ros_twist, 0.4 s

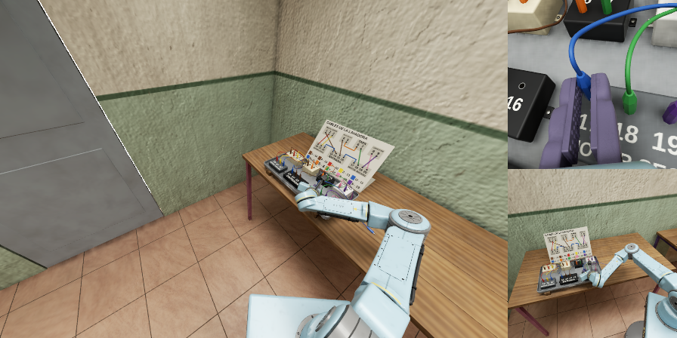R 658 -104 101, 80 -50 -35, -53 -85 0, 9. Base. Camera 25 190 747, 76 5 -65, 6 -100 0

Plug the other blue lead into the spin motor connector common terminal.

twist: {linear: {x: 0.003, y: 0.000, z: -0.023}, angular: {x: 0.00, y: 0.00, z: 0.00}}
gripper: {position: 0.000}
cmd_vel: {linear: {x: 0.000, y: 0.000}, angular: {z: 0.000}}
